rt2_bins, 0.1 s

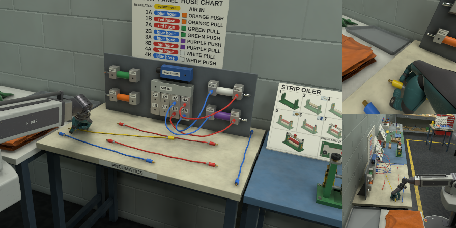R 620 161 -4, -18 37 -91, 94 33 -5, 4, tips 18 29 104, 18 64 104, 7 33 81, -9 30 74, -18 31 65. Base. Camera -456 -975 719, 80 46 -38, 51 -86 4

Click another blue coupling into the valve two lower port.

0 128 128 128 128 128 128 237 128 128 128 128 128 128 128 128 128 128 128 128 128 128 130 128 128 128
